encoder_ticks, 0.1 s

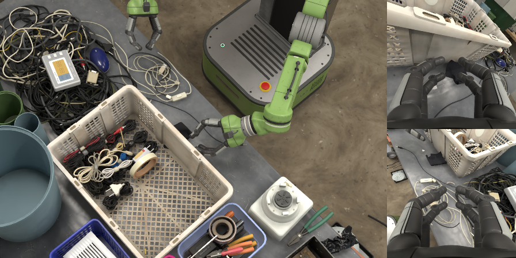R joints 1 -25 73 66 67 -95 58, 577 -56 142, 49 60 -63, 84 -50 18, 16, tips 18 -16 146, 18 16 147, -18 16 147, -18 -17 147. L joints 29 -10 61 45 82 -83 71, 644 279 87, 73 -51 -45, -31 -84 44, 24, tips 18 20 147, 18 -20 147, -18 -20 146, -18 20 147. Torso joints 513. Camera 1145 805 1795, -28 -30 -91, -75 66 1
2065,1760,2881,2797,2811,968,2705,16,18,-16,146,18,16,147,-18,16,147,-18,-17,147,2376,1938,2739,2559,2981,1109,2859,24,18,20,147,18,-20,147,-18,-20,146,-18,20,147,513

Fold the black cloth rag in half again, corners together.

2065,1760,2881,2797,2811,968,2705,16,18,-16,147,18,16,147,-18,16,147,-18,-16,147,2380,1947,2741,2570,2971,1063,2804,24,18,20,146,18,-20,146,-18,-21,147,-18,20,147,513
